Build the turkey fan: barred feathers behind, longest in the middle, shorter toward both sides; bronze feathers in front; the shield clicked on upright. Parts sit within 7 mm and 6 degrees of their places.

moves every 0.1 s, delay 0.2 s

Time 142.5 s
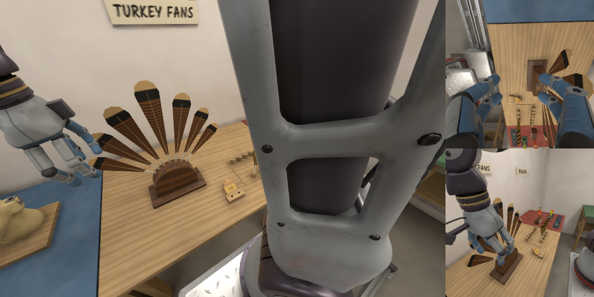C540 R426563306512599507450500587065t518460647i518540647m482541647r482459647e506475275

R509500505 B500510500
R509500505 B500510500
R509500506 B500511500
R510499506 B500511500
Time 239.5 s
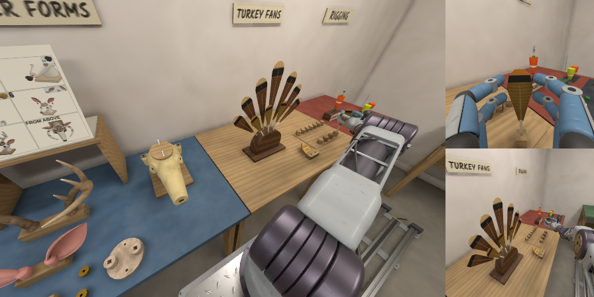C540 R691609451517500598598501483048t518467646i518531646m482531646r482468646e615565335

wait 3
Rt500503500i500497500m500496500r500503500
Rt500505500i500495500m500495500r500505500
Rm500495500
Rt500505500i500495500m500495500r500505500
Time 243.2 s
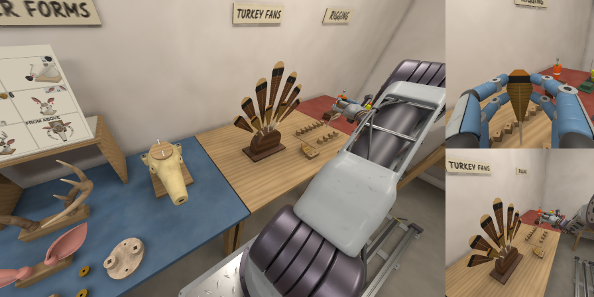C540 R665587443503504600599513497034t519475646i518525646m482525646r482475646e606530330

R465489488499493506500
R466489488499493505500
R466490489499493505500
R466492491498492506500
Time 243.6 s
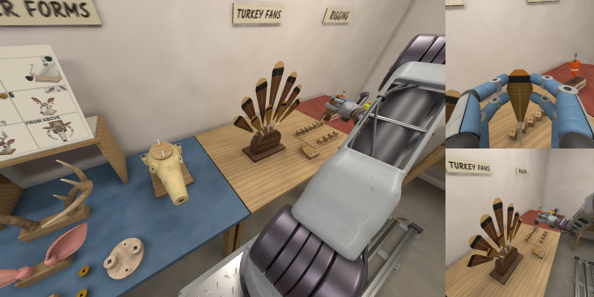C540 R650582438493505600598521506034t519475646i518525646m482525646r482475646e601520327

R466494491498492506500
R466493491499491506500
R465493491499491507500
R464494491498490508500
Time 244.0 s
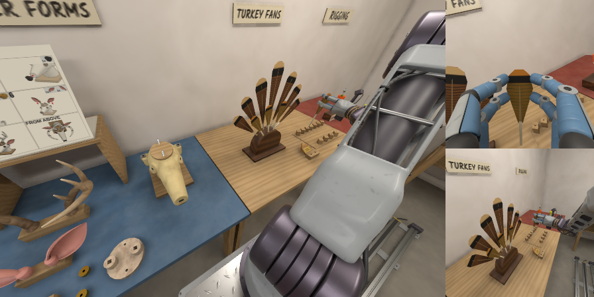C540 R635579434482506598594530516034t519475646i518525646m482525646r482475646e596512324

R463496492498489509500
R464497494498489509500
R465498497498488509500
R465499498498488510500i501491498m501491498r501510498
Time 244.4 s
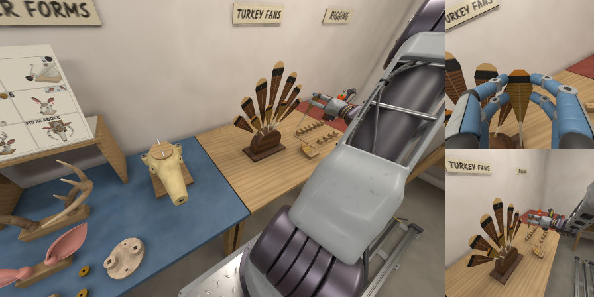C540 R619577430467505594587541528034t519475646i518525646m482525646r482475646e592507323

R466502499498489509500t499507498i501491498m501491498r501510498
R470504503499492506500i501491498m501491498r501510498
R477507507499495504500i501491497m501490497r501510497
R484509505i501491497m501490497r501510497
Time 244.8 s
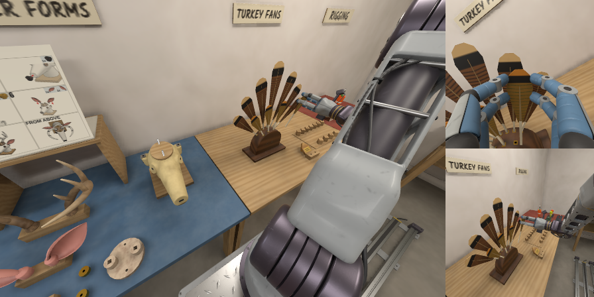C540 R603577429452503588575553539034t518475646i518525646m482525647r482475646e589507325

R491509501i501491497m501490497r501509497
R497506499i501491497m501490497r501509497
Ri501491498m501490498r501509498
Ri501491498m501490498r501509498
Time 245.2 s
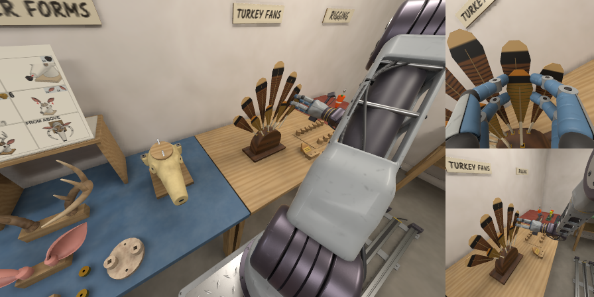C540 R597580431449502586573555541034t518475646i518525646m482525646r482475646e588508328

R500500500i501491498m501490498r501509498
Ri501491498m501490497r501510498
Ri501491498m501490497r501510498
Ri501491498m501490497r501509498
Ri501491498m501490497r501510497
Ri501491498m501490497r501510497
hold
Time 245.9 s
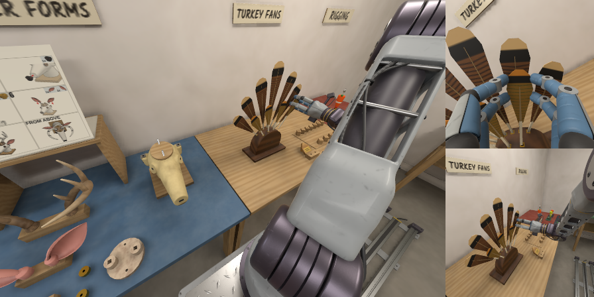C540 R597581431449502586573555541034t518475646i518525646m482525647r482475646e588509328

Rt500507498i501491497m501490497r501509497
R500501501i501490497m501490497r501509497
R499502502i501490498m501490498r501509498
R498503502i501491498m501490498r501509498
R499503502
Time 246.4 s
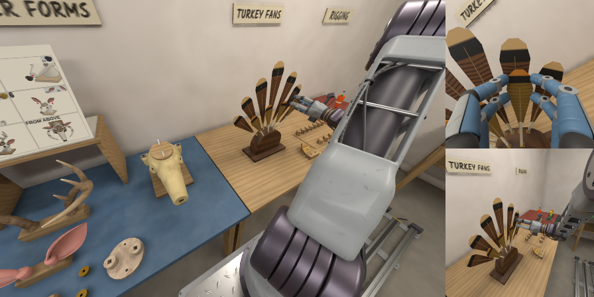C540 R597581431449502586573555541034t518475646i518525646m482525646r482475646e588509328

R499503501
R500502501
R500501500
hold
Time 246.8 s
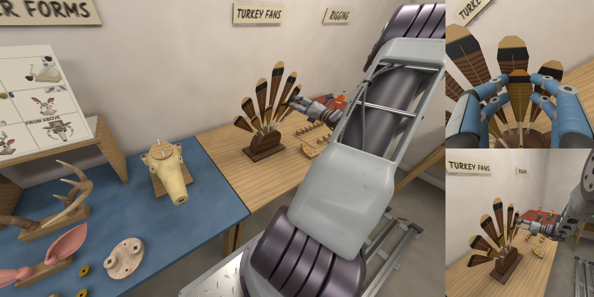C540 R597582431449502586573555541034t518475646i518525646m482525647r482475646e588510329

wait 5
R499501500
R498501500
R498501500
R499501500
